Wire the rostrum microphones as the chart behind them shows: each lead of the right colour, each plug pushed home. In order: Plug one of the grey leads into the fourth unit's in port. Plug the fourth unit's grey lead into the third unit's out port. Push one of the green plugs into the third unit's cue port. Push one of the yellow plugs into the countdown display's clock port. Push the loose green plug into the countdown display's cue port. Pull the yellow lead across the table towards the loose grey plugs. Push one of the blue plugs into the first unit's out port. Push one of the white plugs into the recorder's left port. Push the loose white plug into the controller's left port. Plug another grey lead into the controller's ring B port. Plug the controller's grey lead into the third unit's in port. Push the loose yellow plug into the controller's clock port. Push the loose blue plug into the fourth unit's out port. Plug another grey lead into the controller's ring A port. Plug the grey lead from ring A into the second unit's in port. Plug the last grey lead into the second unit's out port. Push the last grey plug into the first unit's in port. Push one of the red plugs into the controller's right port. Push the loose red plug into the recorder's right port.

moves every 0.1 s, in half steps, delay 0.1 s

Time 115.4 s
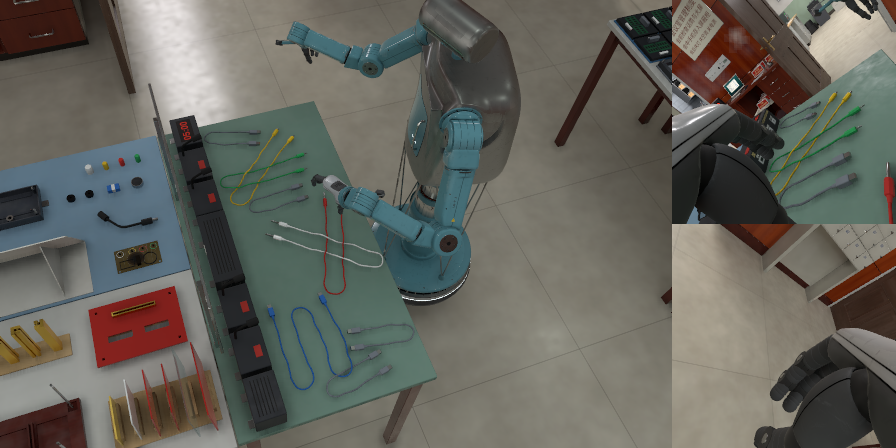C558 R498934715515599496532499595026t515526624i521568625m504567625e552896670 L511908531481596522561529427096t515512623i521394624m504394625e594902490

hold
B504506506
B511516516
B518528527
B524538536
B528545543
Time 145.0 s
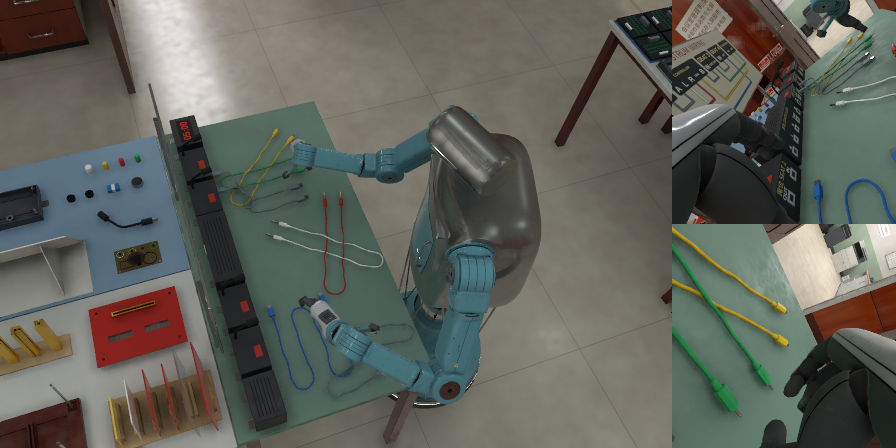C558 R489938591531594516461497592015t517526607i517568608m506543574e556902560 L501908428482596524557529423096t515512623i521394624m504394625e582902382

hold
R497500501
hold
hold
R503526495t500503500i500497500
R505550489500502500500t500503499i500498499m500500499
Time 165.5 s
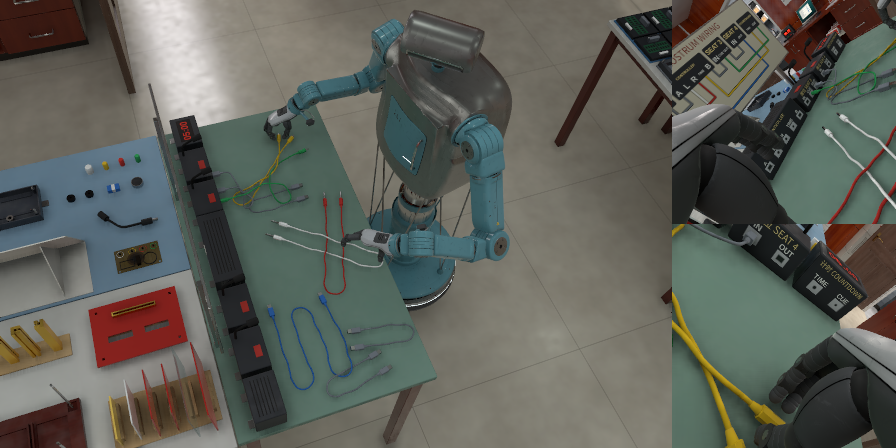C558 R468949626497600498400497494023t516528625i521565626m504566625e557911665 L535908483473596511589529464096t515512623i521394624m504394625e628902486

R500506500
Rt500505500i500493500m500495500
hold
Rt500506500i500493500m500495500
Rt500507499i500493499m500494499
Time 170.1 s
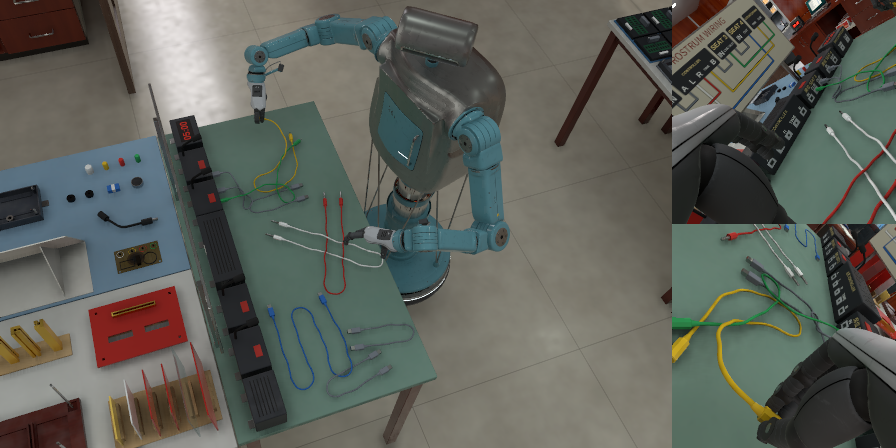C558 R447934634498600500502500400008t515532625i519555626m505555625e501881693 L538908488472596508592530473096t515512623i521394624m504394625e630902503

B510443560
B510447557
B508454550
B506464539
B503477525
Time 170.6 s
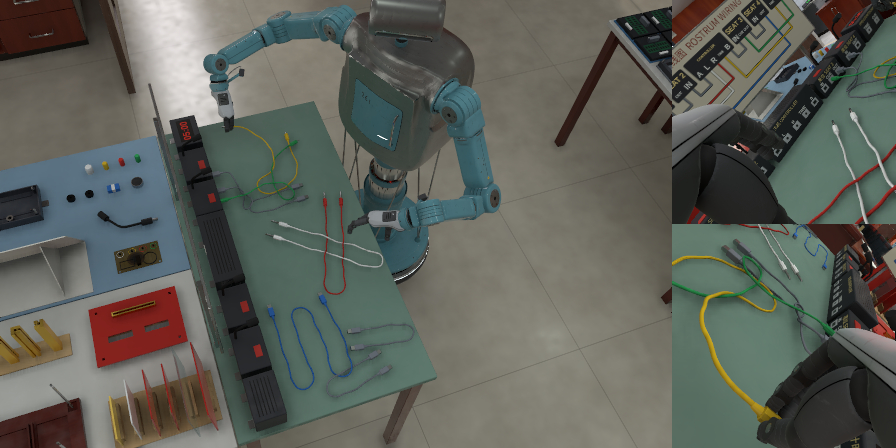C558 R421934623498600499523500403008t515532625i519555626m505555625e464881692 L541908500471596502595529493096t515512623i521394624m504394625e628902533

B501491510
hold
hold
hold
hold
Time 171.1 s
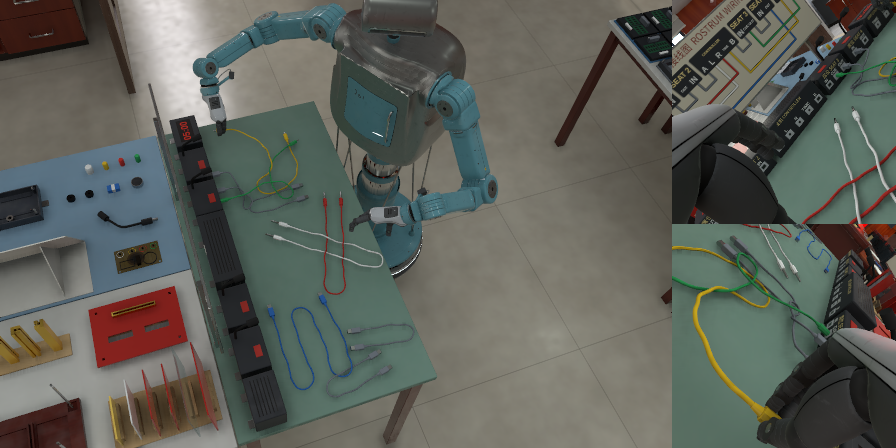C558 R418934621498600499526500404008t515532625i519555626m505555625e461881692 L542908501470596501595530496096t515512623i521394624m504394625e628902535

hold
hold
hold
hold
R477524487502494494500
R455544474503486488500
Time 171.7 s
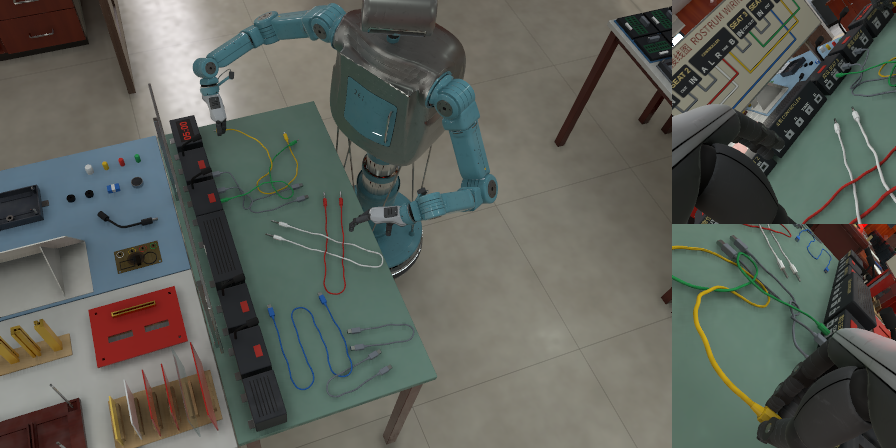C558 R417936620500600500528500404008t515532625i519555626m505555625e459882689 L541907501471596501595530496096t515512623i521394624m504394625e628902535

R454544471504488491500
R465532481502494497500
R481516492
hold
hold
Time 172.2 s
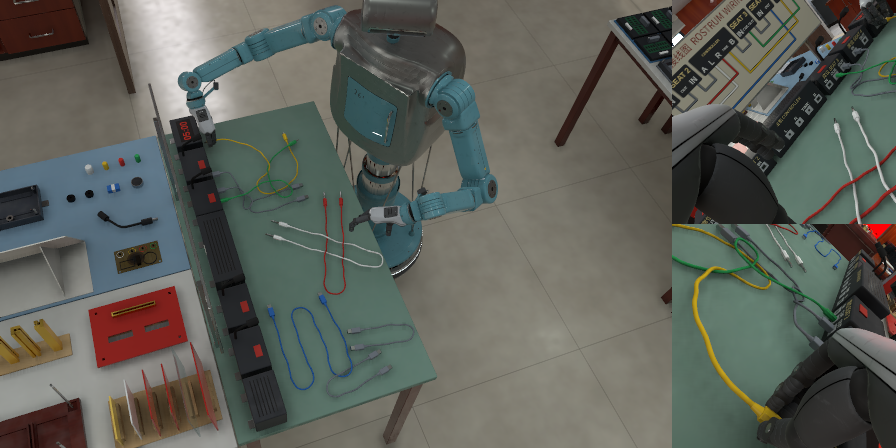C558 R409943616504600501533500406008t515532625i519555626m505555625e454885675 L541908501471596501595529496096t515512623i521394624m504394625e628902535

hold
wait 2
R502500501
hold
Rt501519494
hold
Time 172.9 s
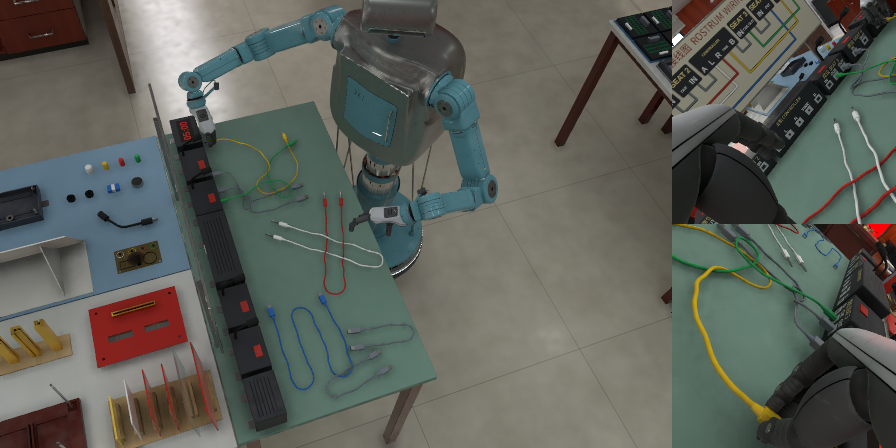C558 R409943616504600501533500406008t515532625i519555626m505555625e454885675 L541908501471596501595529496096t515512623i521394624m504394625e628902535

hold
hold
R498502499501500498500
R497502498
R495502497
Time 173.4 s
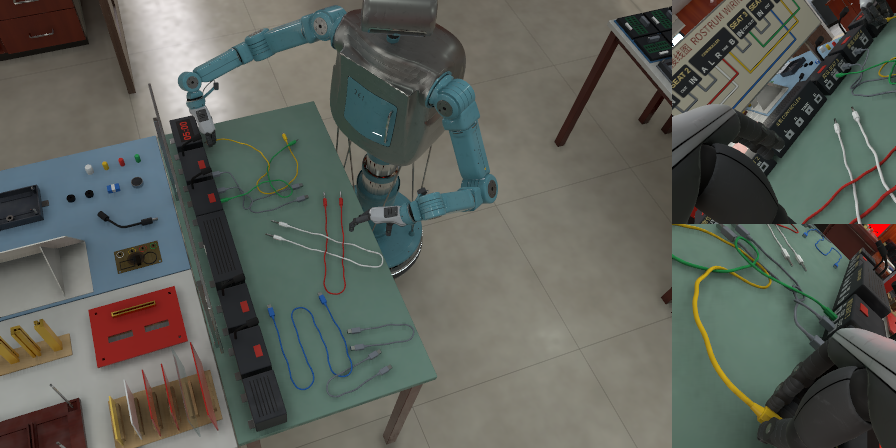C558 R409943616505600502533500406008t515532625i519554626m505555625e453885674 L541908501471596501595529496096t515512623i521394624m504394625e628902535

R495502497
R494500498
R494500498
R494500498
R494500498
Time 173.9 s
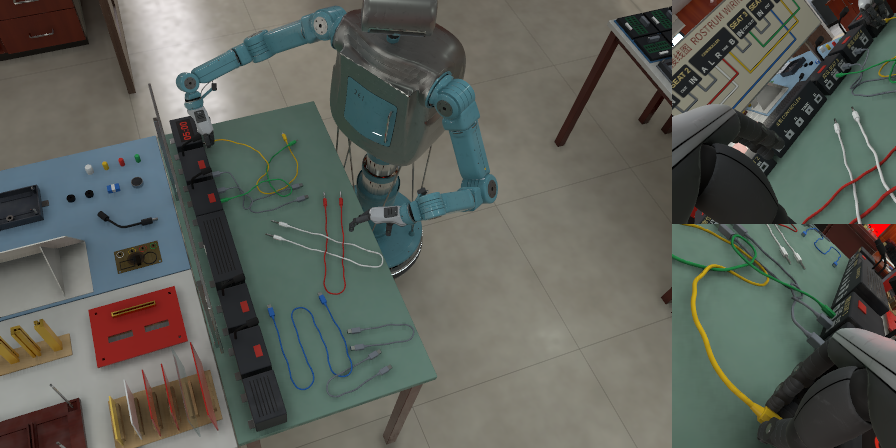C558 R407943615505600502533500406008t514532625i519554626m505555625e453885672 L541908501471596501595529496096t515512623i521394624m504394625e628902535

R492500497
R492500497499502502500
R494500498
hold
Rt500519494i501486494m499496499
hold
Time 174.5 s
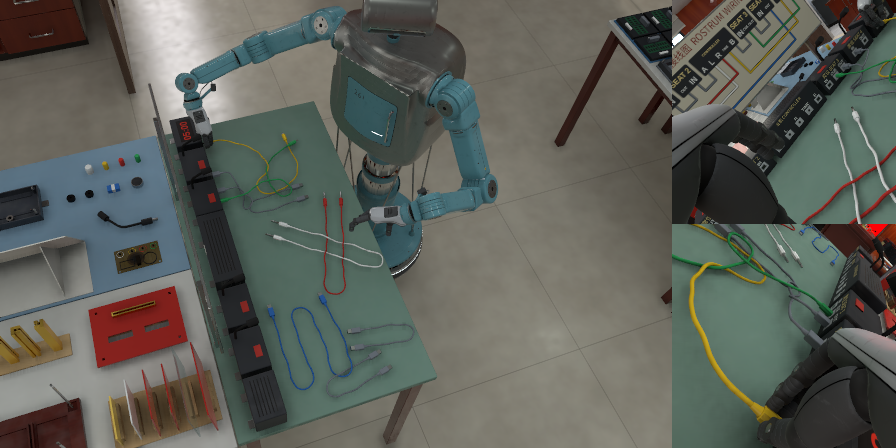C558 R406943615505600501533500405008t515532625i519554626m505555625e452885672 L541908501471596501595530496096t515512623i521394624m504394625e628902535

Rt500514496i500489496m500497499
R500500500t500505499i499496499m501499499
R503498502t499500500i498501500m501500499
R503498502t500499500i498501500m500501500
R503500502499500502500t500499500i499502500m500502500
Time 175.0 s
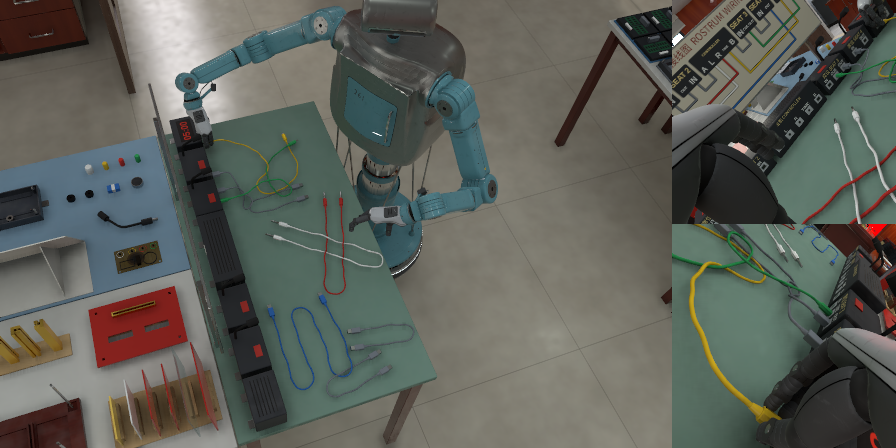C558 R406943615504600501532500405011t515531626i521555626m505557625e453885672 L541908501471596501595529496096t515512623i521394624m504394625e628902535

R510506507494500515500t500498500i499502500m500503500
R517510514491500528500t500495499i499507499m500506499
R514506512494500523500t500496499i500511499m500507500
Rt501499499i501511499
Ri502504500
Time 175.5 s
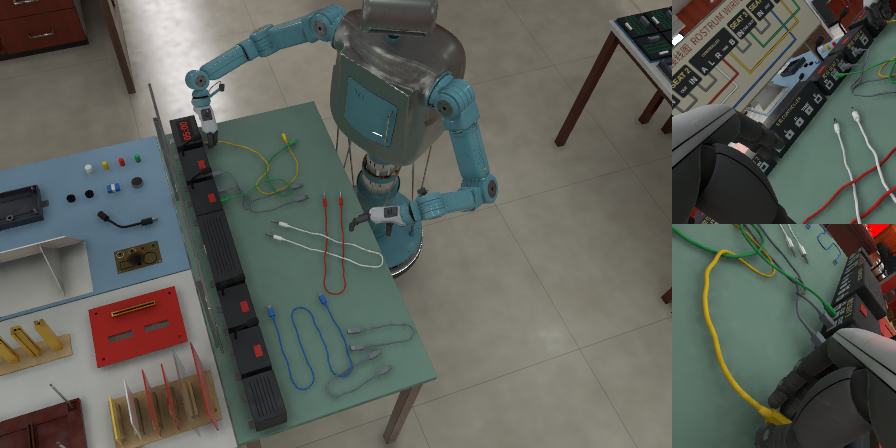C558 R409944617490599497532500405023t515526625i519565625m505564625e458886682 L541907501470596501595530496096t515512623i521394624m504394625e628902535

Rt500502500i501499500
hold
R501504498498504499500t500501500i500498500
R503510492498512499500
R503512492500512500500t500506500i500495500m500495500
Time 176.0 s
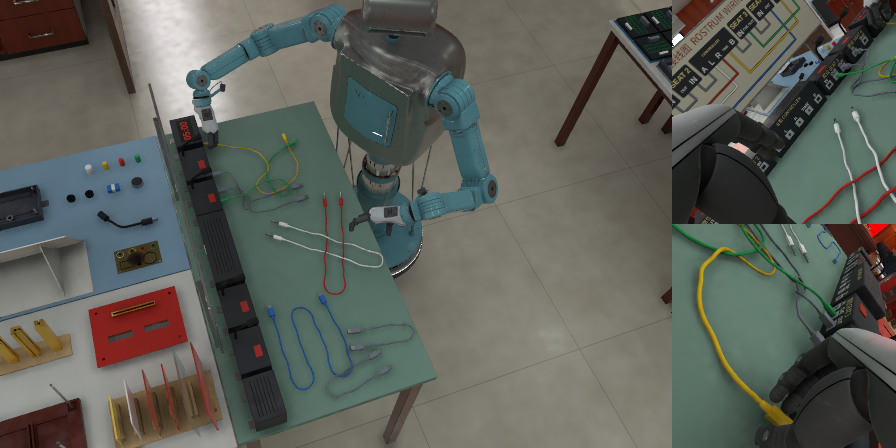C558 R409945616490599497530500405022t515528625i521565625m505565625e459887682 L541908501471596501595529496096t515512623i521394624m504394625e628902535

Rt500505500
R501502498500502500500t500505500i500495500m500495500
Rt500505500i500495500m500495500
Rt500505500i500495500m500495500
Rt500501500i500494500m499500500
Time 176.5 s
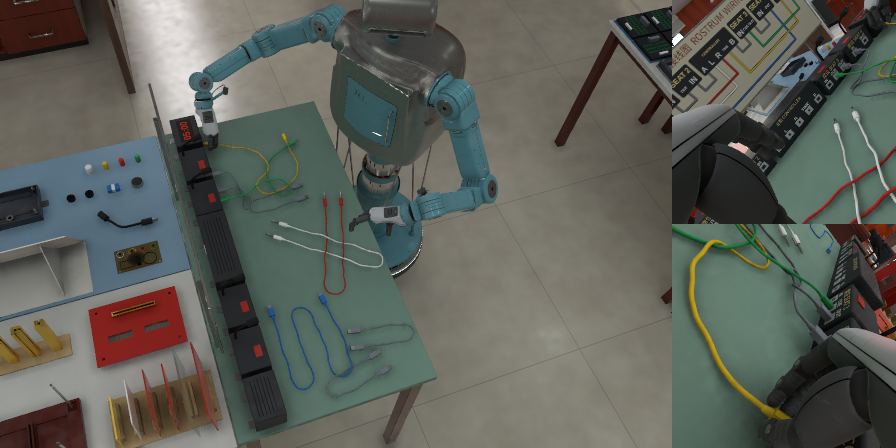C558 R409946616490599497526500403010t515534625i521559626m505559626e459887682 L541908501471596501595529496096t515512623i521394624m504394625e628902535

R499494502500496500500t500506498i500497499m500497499
R495486507500490500500t502516494i500491496m500494497
R491484506500490500500t503525490i499486494m500491496
R483492503t503525489i499484493m500489495
R476496500t503525489i498483492m501488494
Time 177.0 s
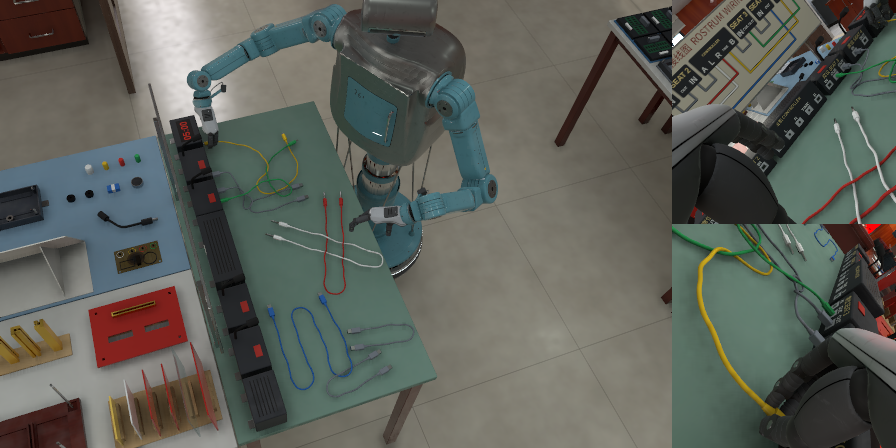C558 R408944616491600497531500405006t515537624i521557625m504559626e458886681 L541908501471596501595529496096t515512623i521394624m504394625e628902535

R472496498t503525489m501489494
R472496498
R478498500499502504500
hold
hold
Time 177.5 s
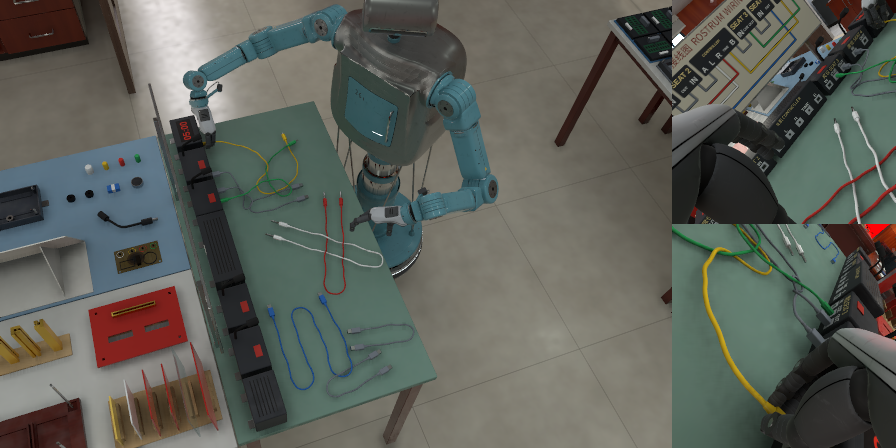C558 R407944616492600497533500405006t516538624i519559625m504560626e456886679 L542908501470596501595530496096t515512623i521394624m504394625e628902535

R489498502499502502500t501513496i501490497m500494498
R501498503500500500500t499500500i500499500m500500501
R502498501t500499500i500501500m500501500
R503494502500502500500t500498500i499502500m500501499
R517466507500512500500t501498500i499502500m500502499
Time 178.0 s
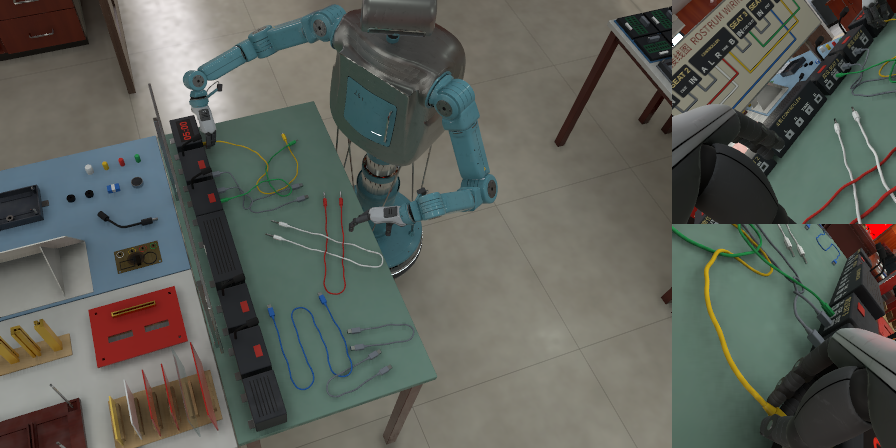C558 R407944616492600497532500405010t515536624i520560626m504562627e457886680 L541908501471596501595529496096t515512623i521394624m504394625e628902535

R538440511500522500500t501498500i499503500m500502500
R555442516501538498500t500493500i500506500m500506500
R565462515499550497500t500497500i501501499m500501499
R566480513498556496500t500493500i502504500m500503499e558488571
R563492514498558496500e568508553
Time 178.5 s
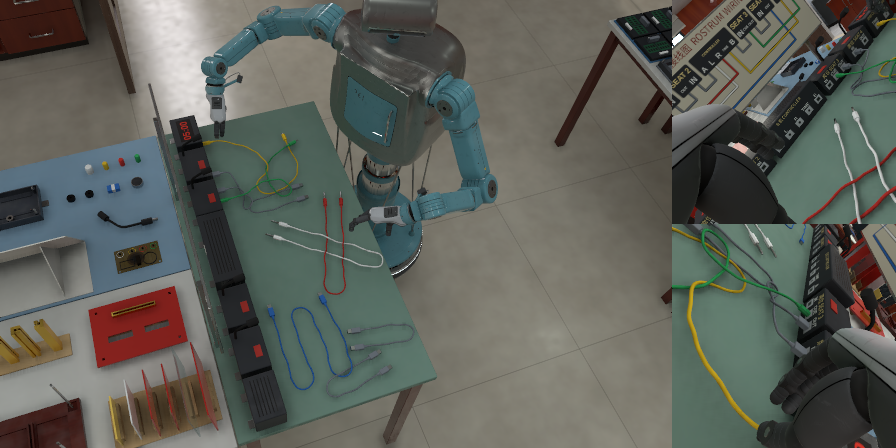C558 R421932620492600500497500400019t515531624i520564625m504565625e467879700 L541908501470596501595530496096t515512623i521394624m504394625e628902535

R556498514498558496500e570526536
R547498513498558496500e571538520
R537500510499560497500
R529500507498560499500
R520500506498558499500
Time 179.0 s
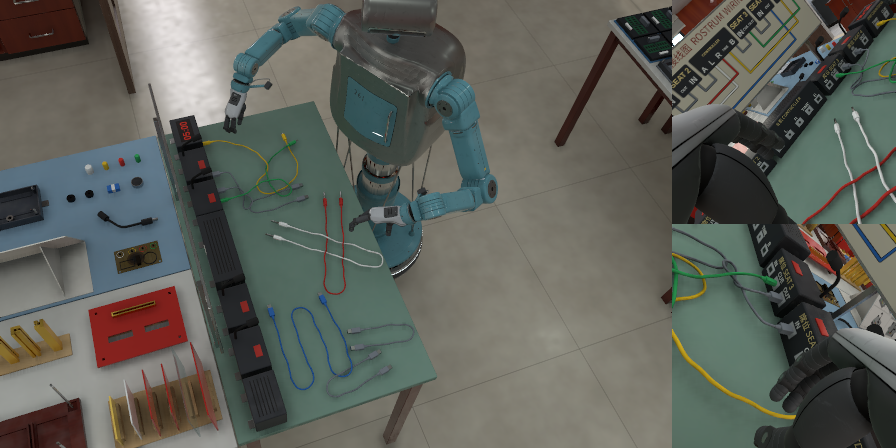C558 R433932623495600501445498416026t515527624i521567626m504567625e485889705 L541908501471596501595529496096t515512623i521394624m504394625e628902535

R513498506498558499500
R503498502498558499500
R499500502498558499500
R499502502498558499500
R502502501497558501500
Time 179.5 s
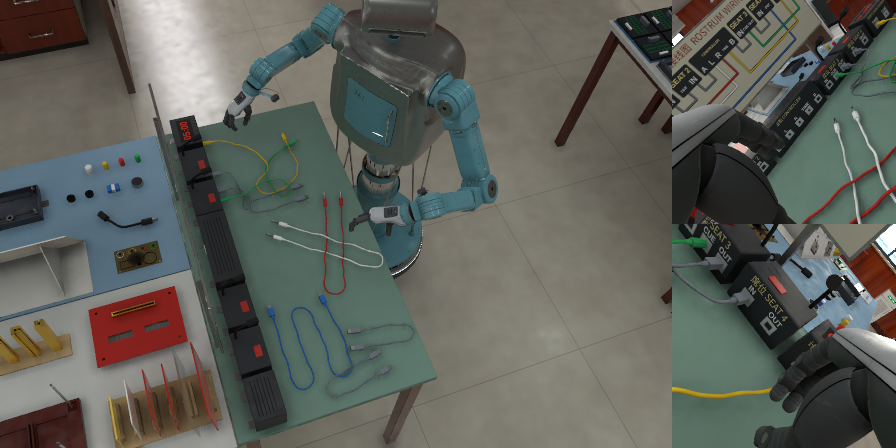C558 R434931624497600501410498457026t515527624i521567626m504567625e496903694 L541908501471596501595529496096t515512623i521394624m504394625e628902535

R506504502497558501500
R509504504500558500500
R514504505500558500500
R517506504499558502500
R518508505499558502500
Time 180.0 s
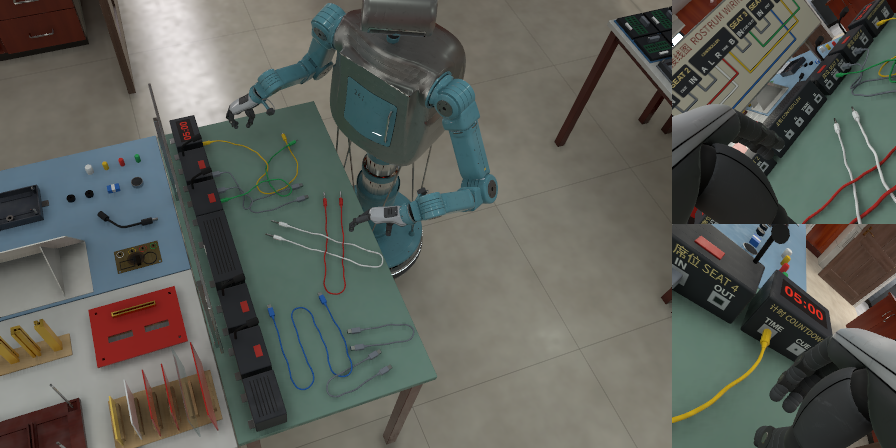C558 R437932626497600500401497510026t515527624i521567626m504567625e504913677 L541908501471596501596529496096t515512623i521394624m504394625e628902535

R520508506499558502500
R523508509499558502500
R523508506499552502500
R515504503500532500500
R506502502503512499500
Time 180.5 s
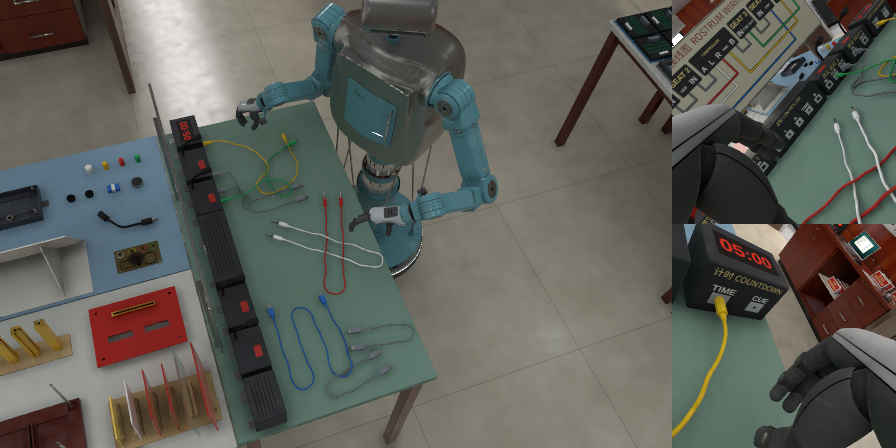C558 R442934627496600500415497553026t515527624i521567626m504567625e511916663 L541908501471596501595529496096t515512623i521394624m504394625e628902535

hold
R500500500500500500500
B500501499
B501508493
B503520481
B506534467
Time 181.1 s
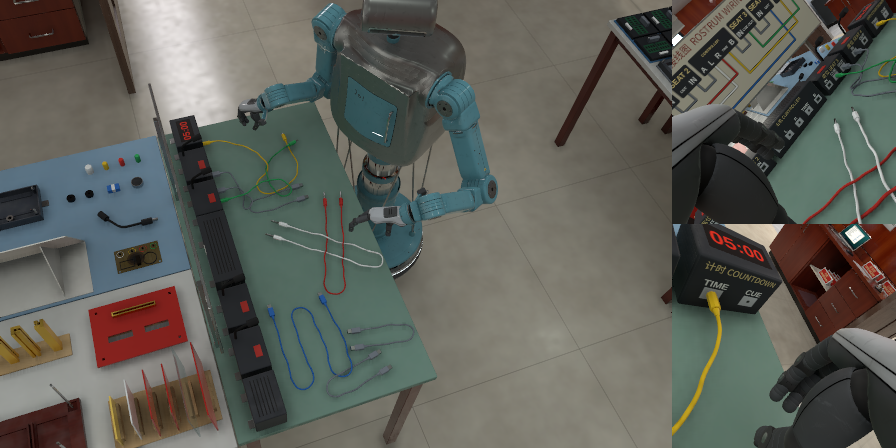C558 R444934628496600500417497556026t515527624i521567626m504567625e515916661 L541907500471596501595529494096t515512623i521394624m504394625e628902530

B508545456
B510553449
B511557445
R498500499 B511557444
B511554446
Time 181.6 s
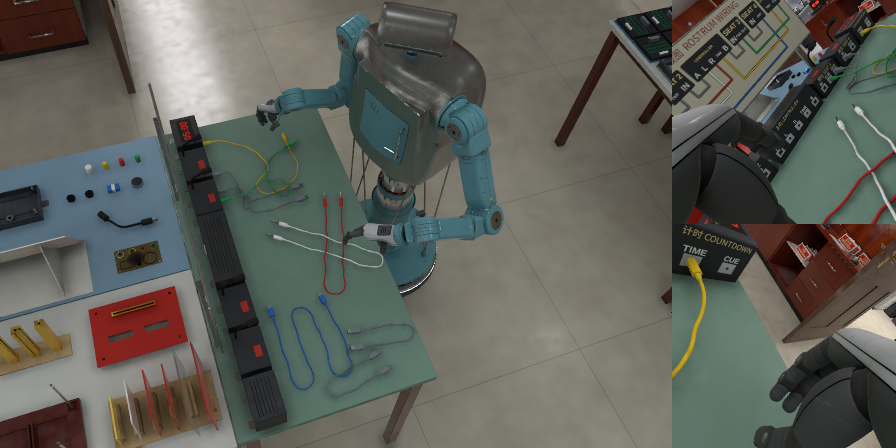C558 R463934627496600501429497570026t515527624i521567626m504567625e540916646 L535908483471596507593529477096t515512623i521394624m504394625e625902495

B510547453
B507538463
B504526474
B502512487
hold
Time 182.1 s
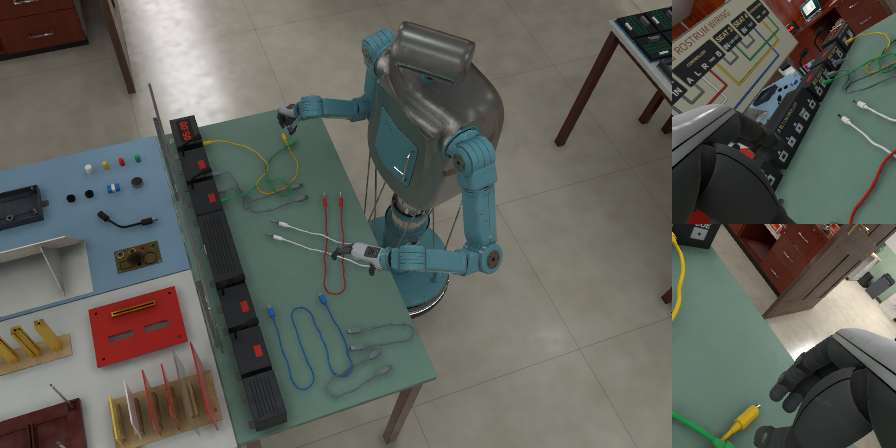C558 R478934623496600502440496580026t515527624i521567626m504567625e554916634 L527908471473596512588530464096t515512623i521394624m504394625e620902473

hold
hold
hold
hold
hold
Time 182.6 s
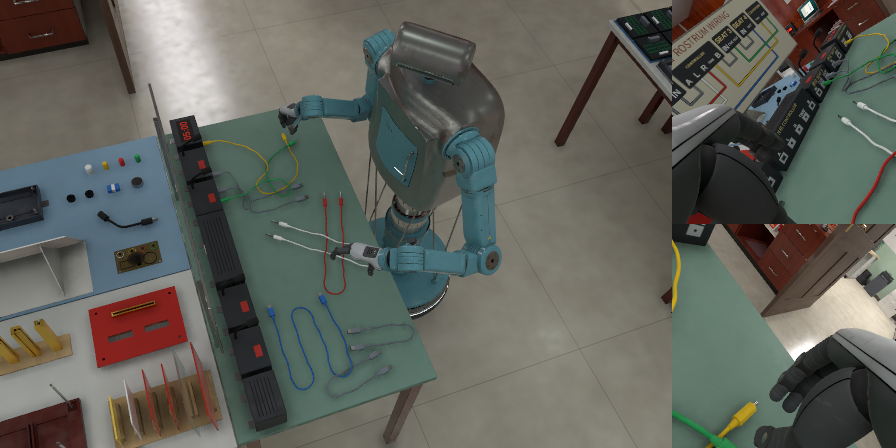C558 R477934624497600502440496580026t515527624i521567626m504567625e554916634 L527908471473596511588529464096t515512623i521394624m504394625e620902474

R512524493i500498500m500499500
R525546485t500501500
R525554485500498500500t500509498i500493498m500496499
R516550491t500501501i500498500m500499500
R508540496t500507498i500494498m500497499e514496515
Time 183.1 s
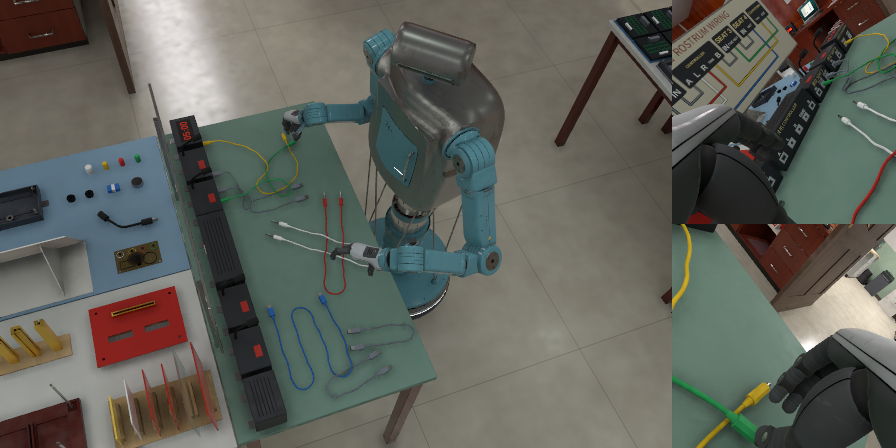C558 R481943622497600502439496579018t515531623i521563625m504565625e561916634 L527908471473596511588529464096t515512623i521394624m504394625e620902474

R502530497t500498501i500502501m500499500e501496520
R492520494e485500514
R485510490e477502506
R487504491
hold
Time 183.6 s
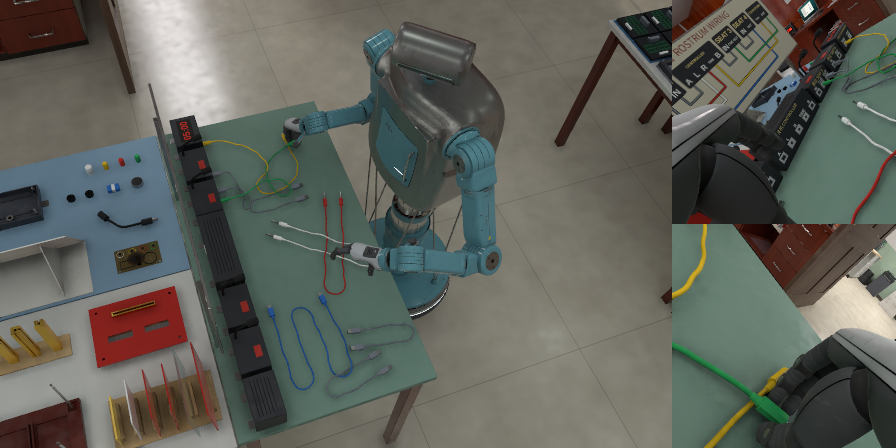C558 R480949620496600502439496579019t515530624i521564626m504564625e558916637 L527908471473596511588529464096t515512623i521394624m504394625e620902474

R500500500
hold
hold
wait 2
R499502502
Rt500499501
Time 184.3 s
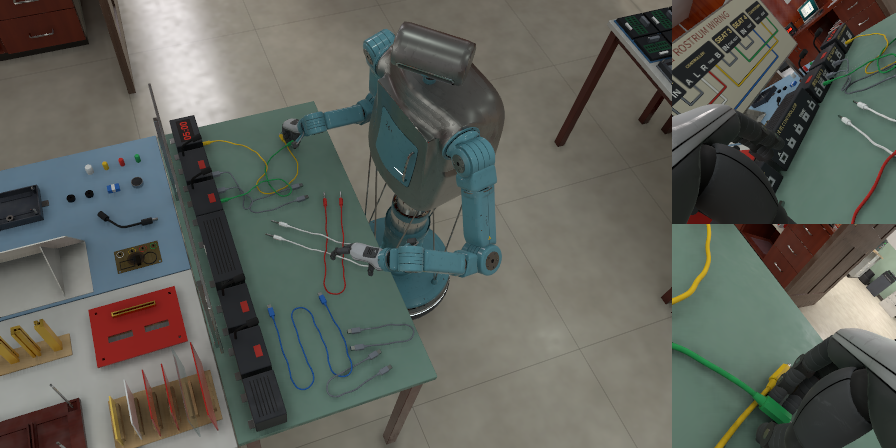C558 R480949620496600502439497579019t515530624i521564626m504564625e558916637 L527908471473596511588529464096t515512623i521394624m504394625e620902474

hold
hold
R496502499500496500500e492500512
R490502500500494500500t500504500i500497500m500498501e486498520
Rt500507500i500494500m500496501e490498515
Rt501508499m500495500
